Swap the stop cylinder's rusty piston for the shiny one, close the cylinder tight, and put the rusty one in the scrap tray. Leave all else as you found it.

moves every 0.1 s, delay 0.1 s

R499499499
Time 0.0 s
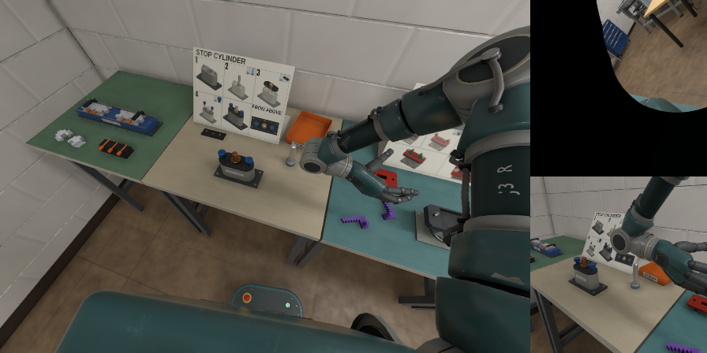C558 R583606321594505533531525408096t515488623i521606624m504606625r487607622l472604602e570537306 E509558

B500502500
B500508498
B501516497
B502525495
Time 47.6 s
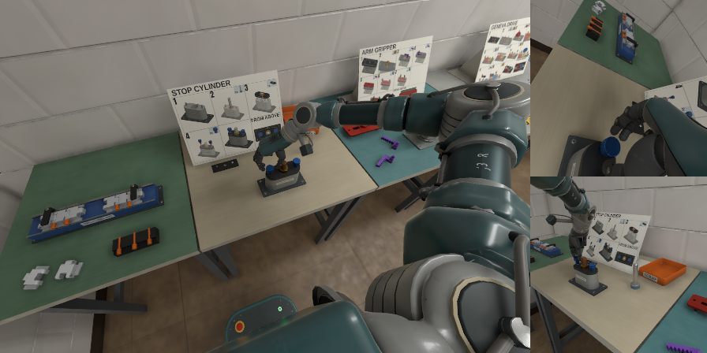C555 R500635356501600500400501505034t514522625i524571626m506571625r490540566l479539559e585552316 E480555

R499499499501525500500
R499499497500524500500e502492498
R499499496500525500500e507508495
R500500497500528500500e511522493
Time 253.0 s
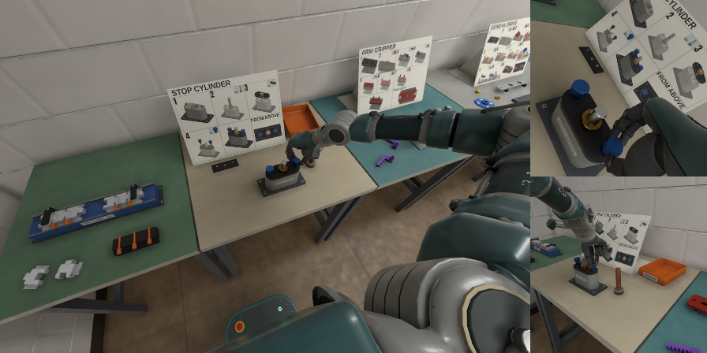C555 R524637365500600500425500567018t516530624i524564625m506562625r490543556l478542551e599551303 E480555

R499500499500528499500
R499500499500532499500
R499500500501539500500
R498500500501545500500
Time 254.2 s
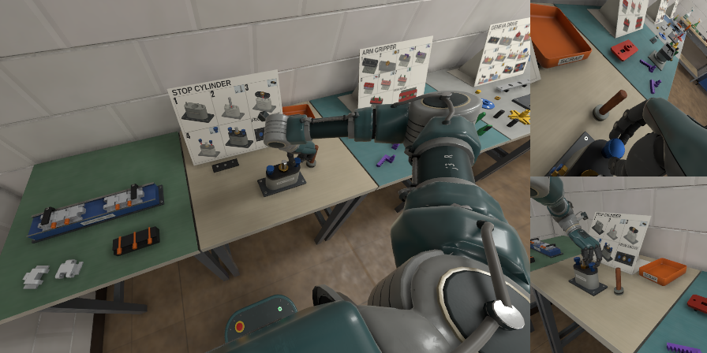C555 R524637365499600501588500548018t509530624i523562625m506564626r490543556l478542551e576561322 E480555

Rt513517495m500492496
hold
hold
Rt506509498i500497499m499496499
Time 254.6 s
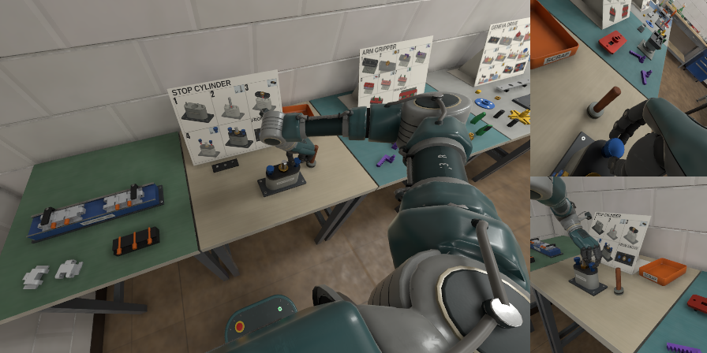C555 R524637365500600500591500542018t510530624i523563625m507564625r490543556l478542551e573562323 E480555

R500499499t499500500i500499500m500500501
Rt499499500i500501500m500501500
Rt500499500i499502500m500502500
R499499498500501500500t501499500i500503500m500503500
Rt501498500i500503500m500503500
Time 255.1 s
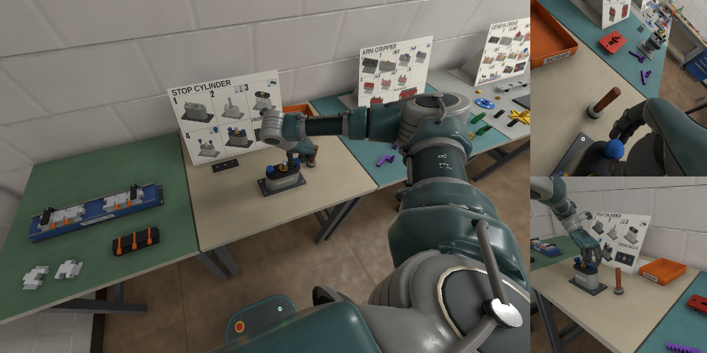C555 R524637364500600500591500542022t508528624i523564625m506565625r490543556l478542551e573562323 E480555

Rt503491500i500509501m500508500r500498504l500499503
Rt504490500i500511501m500510500
Rt504492500i500508500m500508500r500498507l501498506
Rt504496500r500500504l500499503
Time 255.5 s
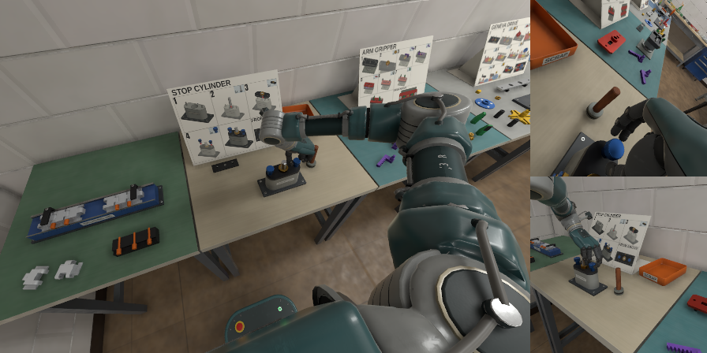C555 R524636364500600500591500541033t510523624i523570625m506570625r490542558l478541552e573562323 E480555

R499500499i500501500r500500504l500500503
Rt504496501r500500502l500500502
R498495499r500500502
R498486499r500500502e502491500
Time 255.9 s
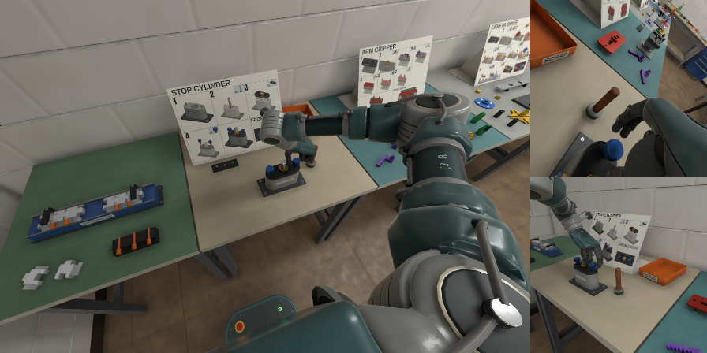C555 R524636364500600500591500541042t513519624i523576625m506576625r490541564l478540557e573562323 E480555

R499479499501499500500t503496500l501500501
R502476499503497501500r500499501
R509481500506494503500t499501500r500499501
R518488503510491505500t498502500l500499501
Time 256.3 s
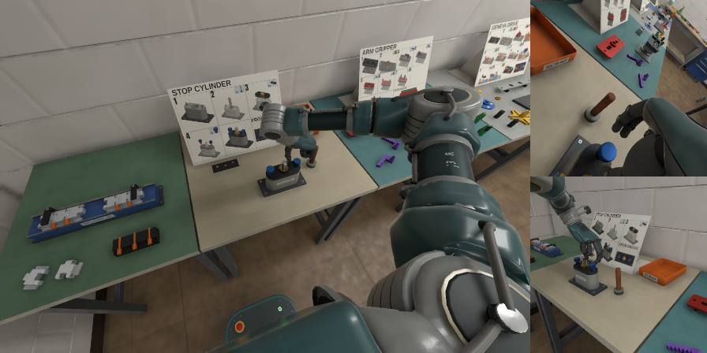C555 R524631364499600501591500542046t517515625i523576625m506576625r490541565l479540559e575559322 E480555

R524495504513488507500
R526499505514487508500
R526502505513487509500
R525504505513487510500
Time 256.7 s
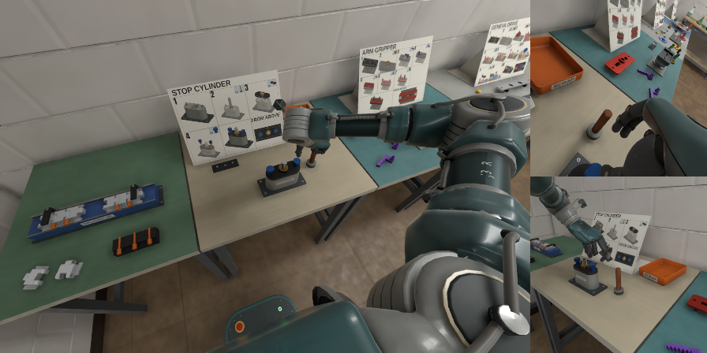C555 R532627367489598517583500556045t515517625i523576625m506576625r490540566l479539560e589557313 E480555

R525505505513486510500
R526506505512486510500
R526507506511487511500
R527507507511487512500
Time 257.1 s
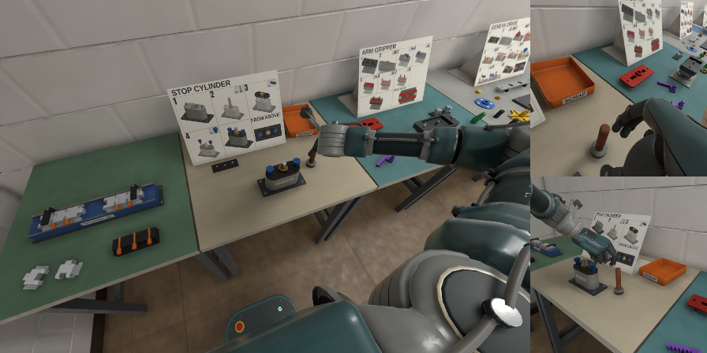C555 R542629371471591529570500571045t515517625i523576625m506576625r490540566l478539560e604557297 E480555

R526507507511487513500
R526507507510487513500
R523507505508489512500
R518506504506491509500
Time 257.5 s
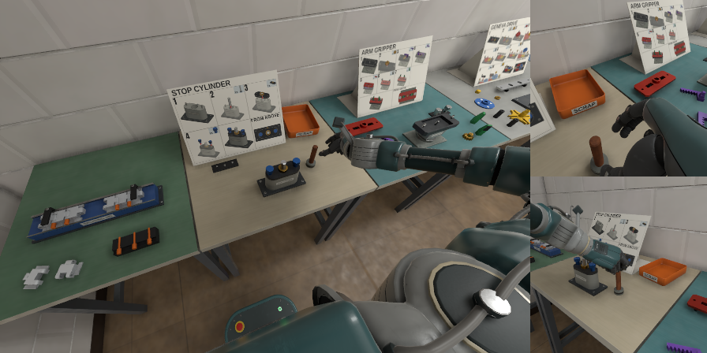C555 R550631374453582534558500581045t515517625i523576625m506576625r490540566l478539560e611555284 E480555

R510504502504494506500
R504501500
hold
hold
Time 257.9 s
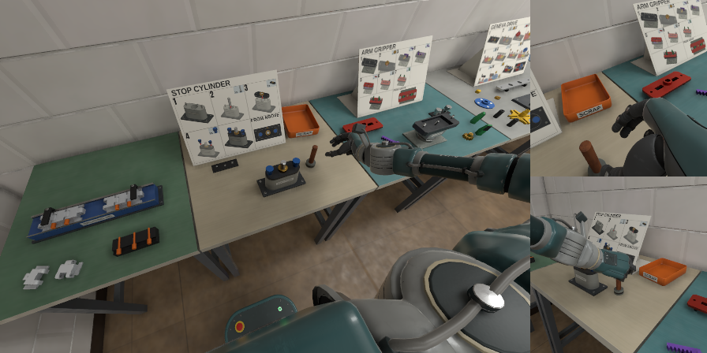C555 R556633376440573533548500588045t515517625i523576625m506576625r490540566l478539560e613555281 E480555

hold
R494505502
R488511505
R481518509
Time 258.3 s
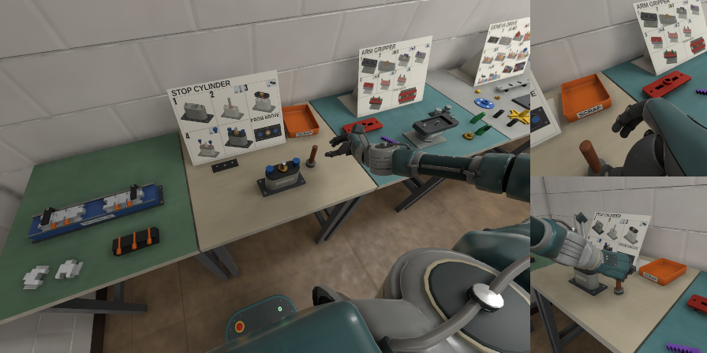C555 R556634376440573533548500587045t515517625i523576625m506576625r490540566l478539560e612555282 E480555

R480521510
R480521509
R483518508
R487514506
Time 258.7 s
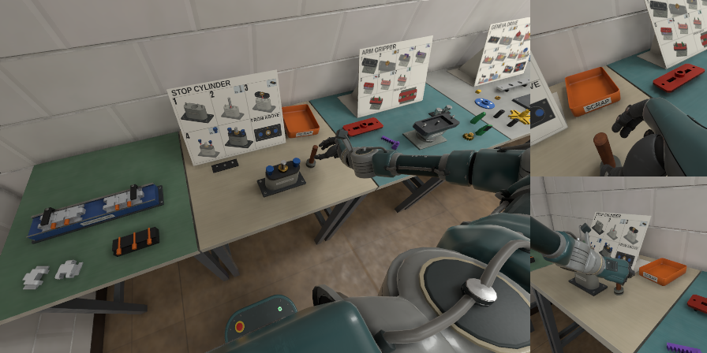C555 R548642380440573533548500588045t515517625i523576625m506576625r490540566l478539560e608559291 E480555

R490510504
R495505501
hold
hold
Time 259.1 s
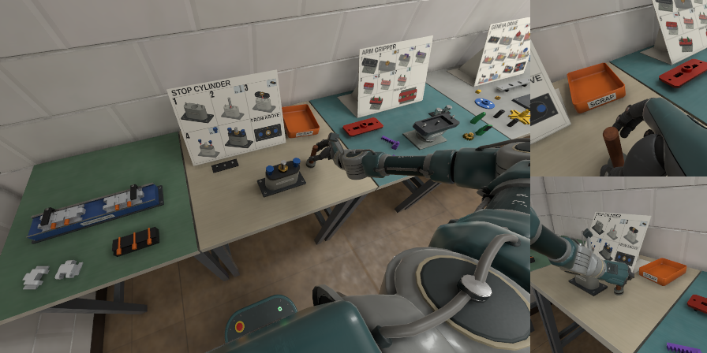C555 R544647382440573533549500587045t515517625i523576625m506576625r490540566l478539560e604563295 E480555

hold
Rt500505500i500495500m500495500
hold
Rt500505500i500495500m500495500
Rt500505500i500495500m500495500
Rt500505500i500495500m500495500
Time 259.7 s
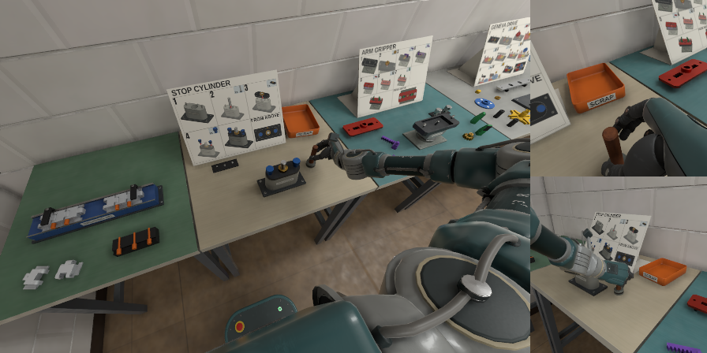C555 R544647382440573533549500587035t515521625i523571625m506572625r490540566l478539560e604563295 E480555

Rt500505500i500495500m500495500
Rt500505500i500495500m500494500
Rt499505500i500495500m500495500
Rt499506500i500495500m500494500
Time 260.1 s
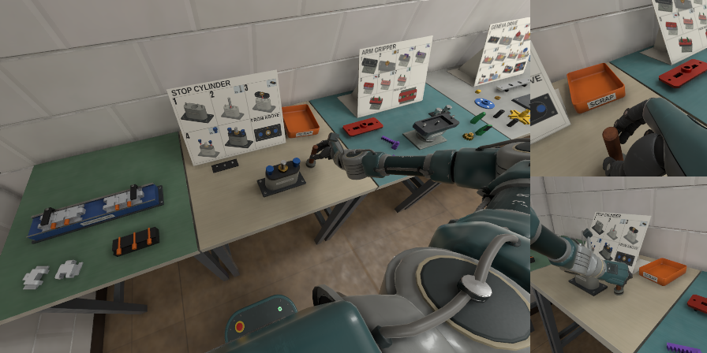C555 R544647382440573533548500587024t516527625i523565625m506566626r490540566l478539560e604563295 E480555

Rt500505500i500495500m500494500
Rt500506500i500499500m500497500
Rt501505498i500498499m500498498
Rt501511496i499495498m500496497r500500498l500501498
Rt501515494i499492497m499493496r500500497l501500497
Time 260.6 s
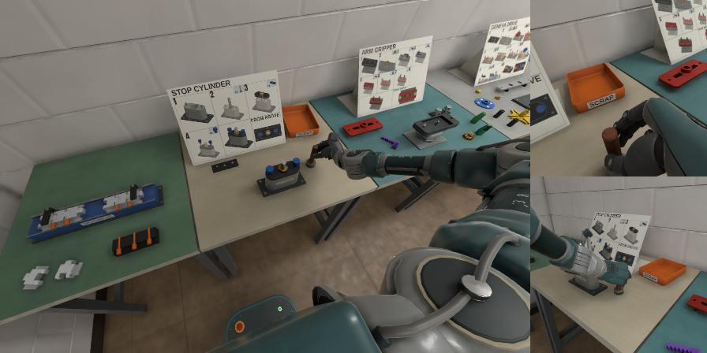C555 R544647382440573533549500587016t515531625i524562626m506561626r490540566l478539560e604563295 E480555

Rl501501497
Rt501514496r500500497l501501497
Rr500500497
R499498499r500500497l500500498
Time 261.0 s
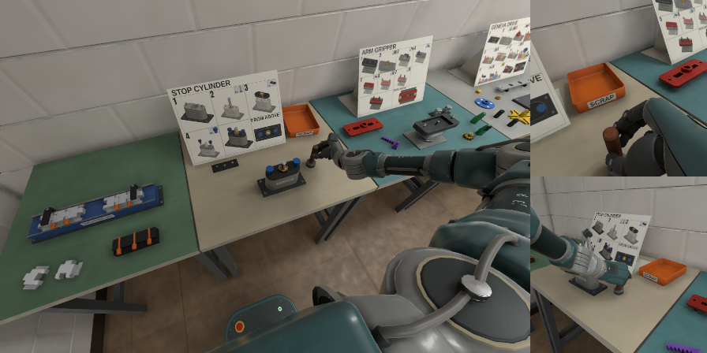C555 R544647382440573533548500587014t515532624i524561625m506561625r490540563l479540556e604563295 E480555

R499497499r500500497l500500498
R499496499
Rt502514496r500501497l500501498
hold
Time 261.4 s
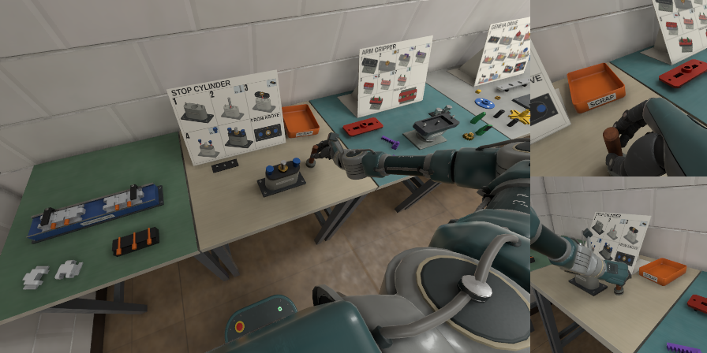C555 R544647382440573533548500587014t514532624i524561625m506561625r490540560l479540554e604562295 E480555

R500497498
Rr500501498l500501498
hold
R499498499
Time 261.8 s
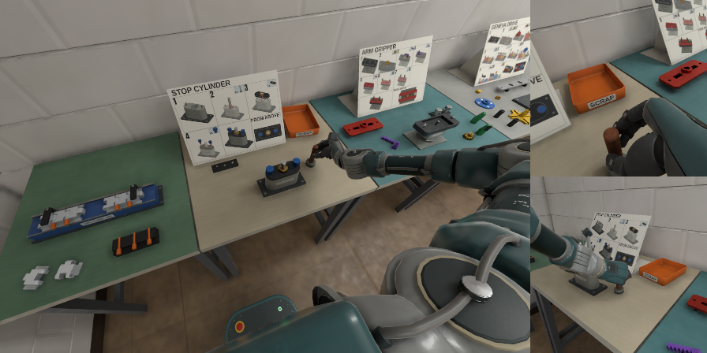C555 R544646382440573533548500587014t514532624i524561625m506561625r490541557l478541552e604562295 E480555

R499496499t503514496i499492498r499502499
R499492499
R500486498
R500482498
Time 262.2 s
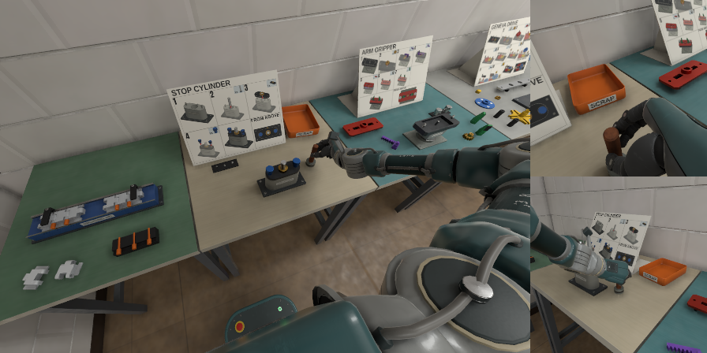C555 R544645382440573533549500587013t514532624i524561625m506561625r490543556l478542551e605562295 E480555

R500482499
R499486499
R499491499
hold
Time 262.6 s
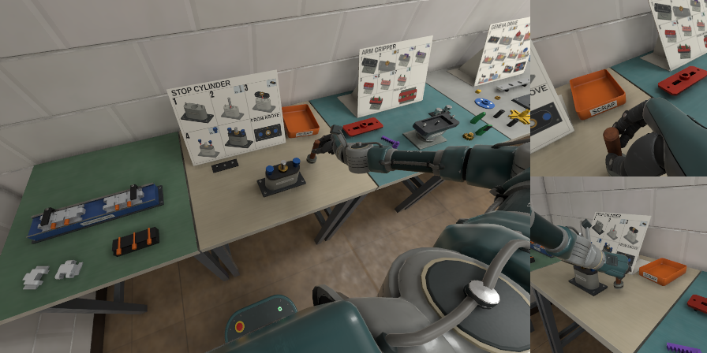C555 R544640382440573533548500587013t514532624i524561626m506560625r490543556l478542551e606560292 E480555

hold
hold
R497496508500502500500
R495492520499504499500
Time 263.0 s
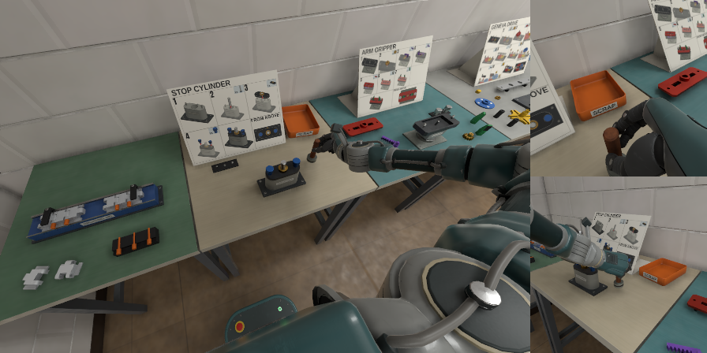C555 R544639382440573533549500587013t514532624i524561626m506560625r490543556l478542551e607559292 E480555

R491488536499506499500
R489487545499507499500
R487486551500508498500
R487487552500509498500e467500536
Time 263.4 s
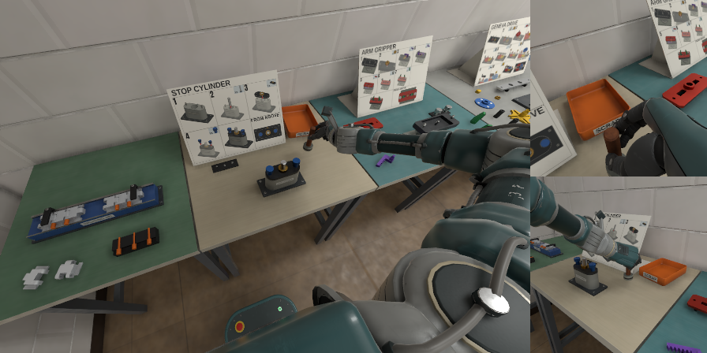C555 R541635395443574536555501584013t514532624i524561626m506560625r490543556l478542551e601561300 E480555

R487488552499509498500i498491497m501495499e461500539
R487489553499509498500e457499537
R488494552499509498500e453503534
R489498549500509499500e448506533
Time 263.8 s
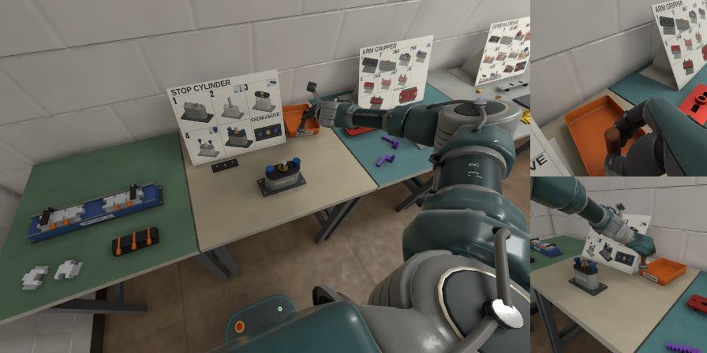C555 R536631417450576541564501577013t514532624i524561626m507561625r490543556l478542551e586560315 E480555

R491506534500507499500
R495510519500505499500
R499509505
hold
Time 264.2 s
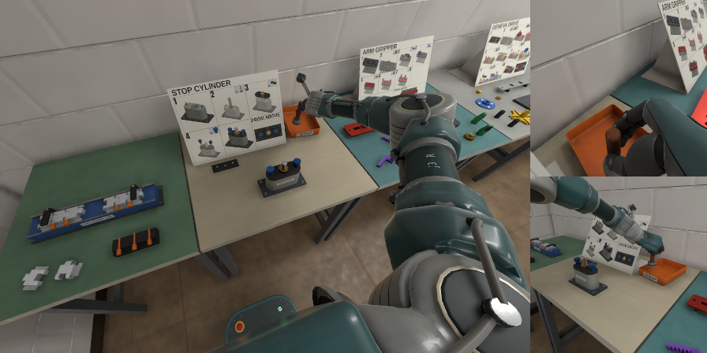C555 R533634433455577545571501570013t514532624i524561626m507561626r490543556l478542551e570563324 E480555

hold
hold
hold
hold
R499508498
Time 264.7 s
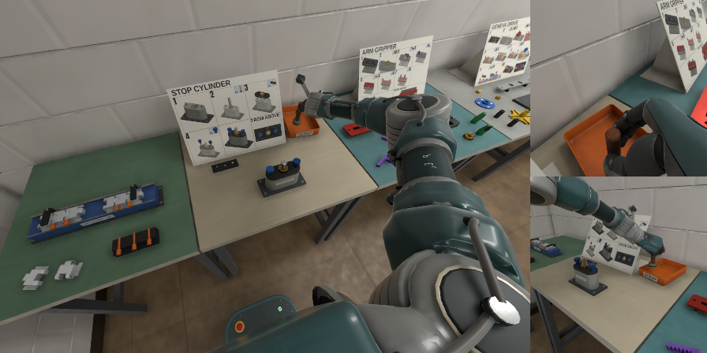C555 R533635433455577546572500570013t514532624i524561626m507561626r490543556l478542551e568564324 E480555

R500516498
R500522498t504514496m499494497
R500520498
R499517497
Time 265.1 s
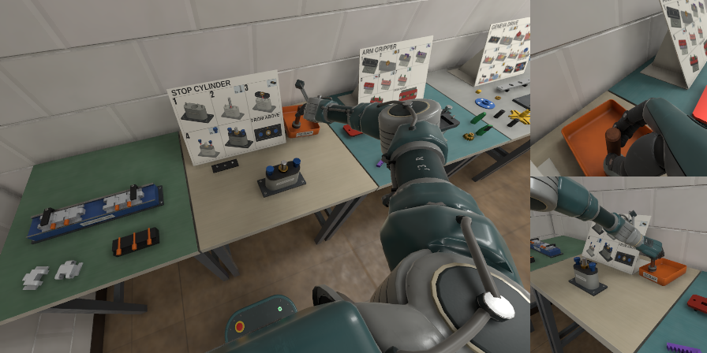C555 R533640433455577546572500570013t515532624i524561626m507561626r490543556l478542551e566568324 E480555

R499511497
R500504497
hold
R501502497
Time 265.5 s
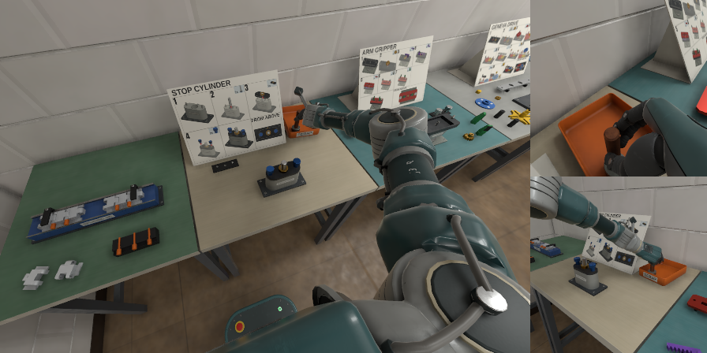C555 R533645434455577546572500570013t516532624i524561626m506560625r490543556l478542551e564572325 E480555

R500502498
hold
R499502497t500507498i499496498m500498499
R500502497t499500500i500499500m500500501
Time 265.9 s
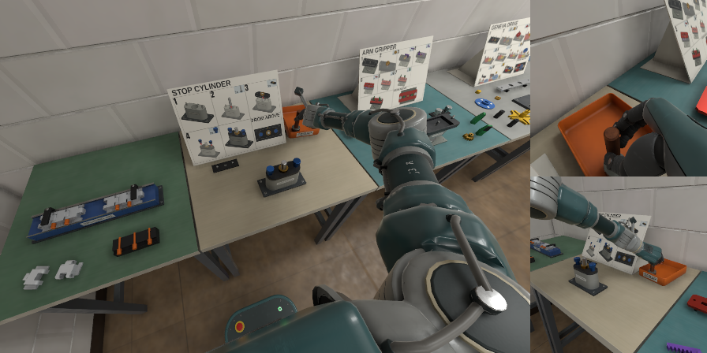C555 R533646434455577546572500570013t517532625i524561626m506560625r490543556l478542551e564572325 E480555

Rt500499500i500501500m500501500
Rt500499500i500502500m500502500
Rt500498500i500502500m500503500
Rt500498500i500503500m500504500
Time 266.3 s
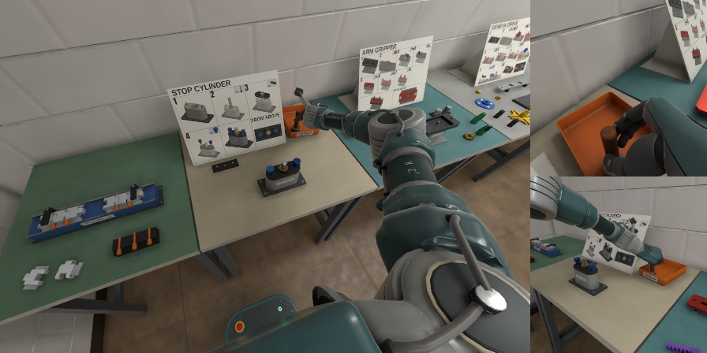C555 R533646434455577546572500570017t517530625i524562626m506560625r490543556l478542551e564572325 E480555

Rt499492499i500508500m500509500r500498504l500499503
Rt499488500i500513500m500513500r500499504
Rt499489500m500512501r500498507l501498506
Ri500507500m500508500l500499503
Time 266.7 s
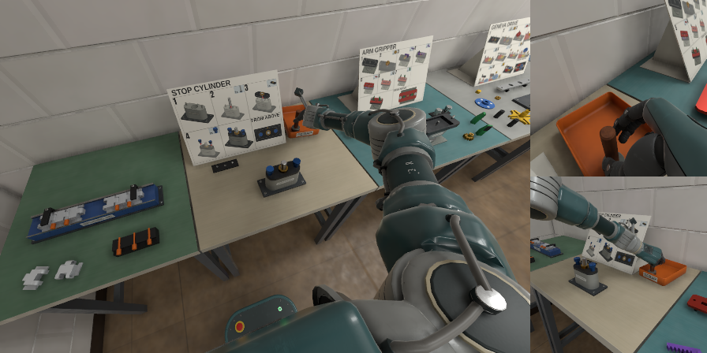C555 R533646433455577546572500570027t516525624i524568626m506567625r490542558l478541552e564572325 E480555

Rm500503500r500500504l500500503
Rr500500502l500500502
Rr500500502
hold
R501495496r500500502l501500501
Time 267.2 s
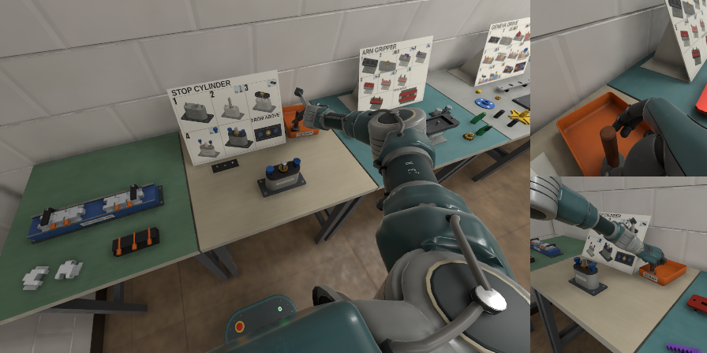C555 R533646434455577546572500570046t515516625i524577626m506577625r490541565l478540558e564572325 E480555

R505489492
R509482488e518486497
R511479486l500499501
R512472485
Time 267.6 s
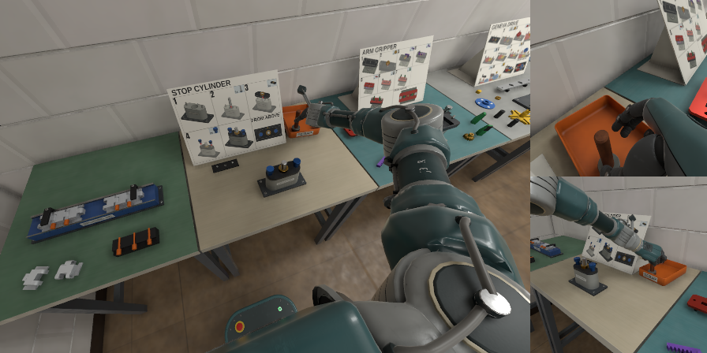C555 R536642431456577546572500570046t515516625i524577626m506577625r490541566l479540559e568569323 E480555

R514463483
R515455482
R515452482500500500500e529476484
R512457485e523478485
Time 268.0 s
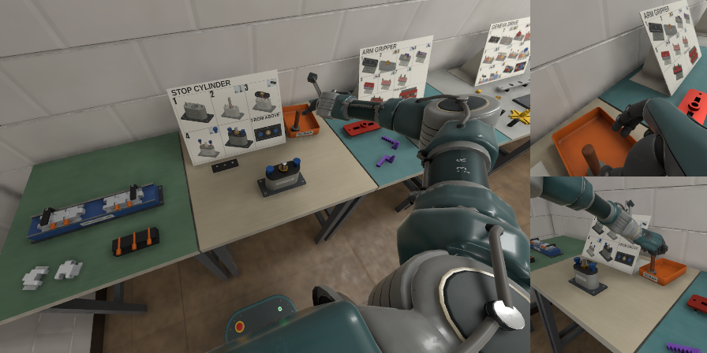C555 R541629425456577546572500569046t515516625i524577626m506577625r490541566l478539559e581560318 E480555

R508467488
R504480492
hold
R500497499
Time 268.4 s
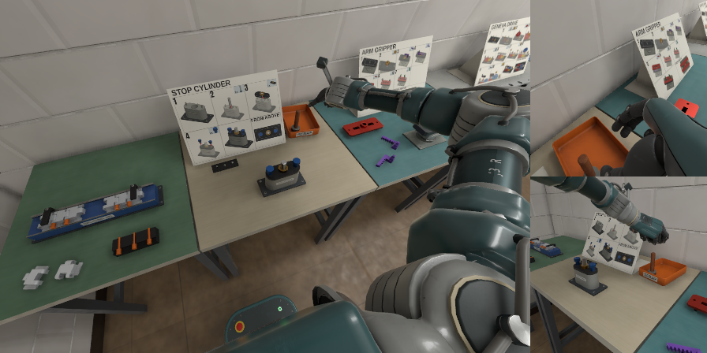C555 R545616421456577546572500569046t515516625i524577626m506577625r490541566l478539559e589554313 E480555

hold
hold
hold
hold
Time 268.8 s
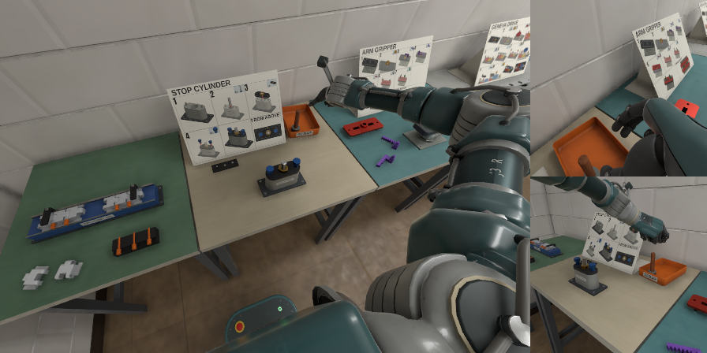C555 R545615421456577546572500569046t515516625i524577626m506577625r490541566l478539559e589553313 E480555

hold
hold
hold
hold
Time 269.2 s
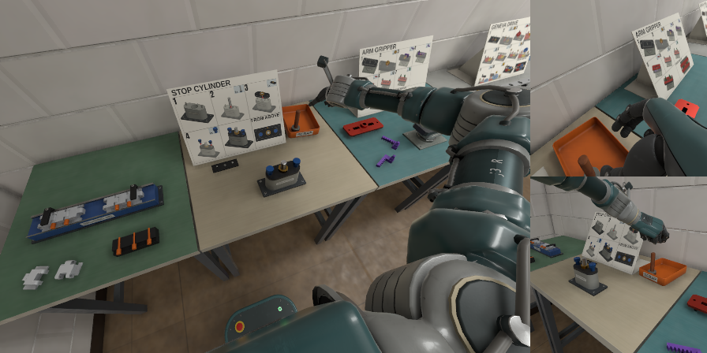C555 R545615421456577546572500569046t515516625i524577626m506577625r490541566l478539559e589553313 E480555

hold
hold
hold
hold
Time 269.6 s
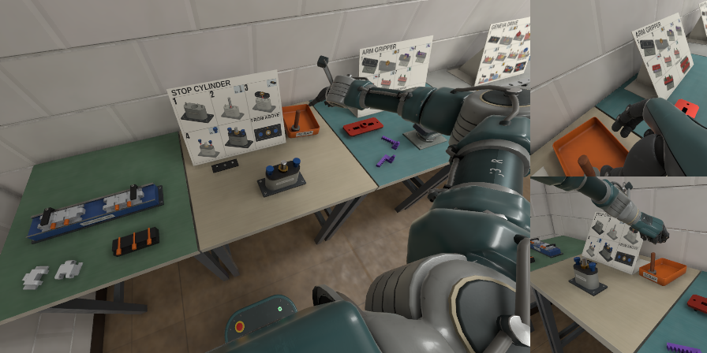C555 R545615421456577546572500569046t515516625i524577626m506577625r490541566l478539559e589553313 E480555

done
